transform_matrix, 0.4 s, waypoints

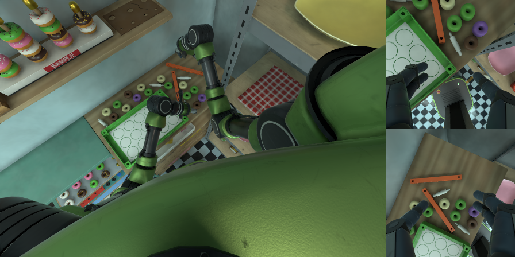R 653 -234 217, 27 -23 -93, -64 -77 0, 86, tips 0 -52 145, 12 51 146, -12 51 147. L 423 -103 127, 32 -15 -93, -43 -91 0, 86, tips 0 52 145, 12 -51 146, -12 -51 147. Base. Camera 83 -21 848, 31 -12 -94, -37 -93 0
right matrix: 0.716 -0.642 0.274 0.653 -0.600 -0.767 -0.228 -0.234 0.356 -0.001 -0.934 0.217; gripper: 0.086; thumb: 0.000 -0.052 0.145; index: 0.012 0.051 0.146; middle: -0.012 0.051 0.147
left matrix: 0.846 -0.425 0.322 0.423 -0.397 -0.905 -0.152 -0.103 0.356 0.001 -0.935 0.127; gripper: 0.086; thumb: 0.000 0.052 0.145; index: 0.012 -0.051 0.146; middle: -0.012 -0.051 0.147
base: 0.000 0.000 0.000

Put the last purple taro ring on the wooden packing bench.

done
